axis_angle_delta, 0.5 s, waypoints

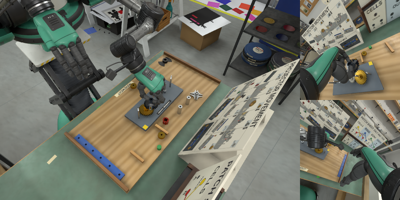R 418 -106 325, 0 0 -100, 100 0 0, 96, tips 15 -12 123, 21 106 124, 4 106 125, -13 107 122, -28 104 102. L 560 56 120, 5 0 -100, -96 -29 -4, 4, tips 18 -33 106, 18 -59 108, 7 -45 63, -10 -43 56, -22 -42 51. Base. Camera 875 -282 724, -43 44 -79, 71 70 1

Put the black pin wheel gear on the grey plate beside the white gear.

right position: 0.0 0.0 0.0
left position: -3.3 6.6 0.7; rotation: 0.01 0.02 1.00 38.5; gripper: 0.0; thumb: 0.0 -0.6 -0.3; index: 0.1 0.7 -0.4; middle: 0.0 0.0 0.0; ring: 0.0 0.0 0.0; little: 0.1 0.1 0.0
base: 0.0 0.0 0.0
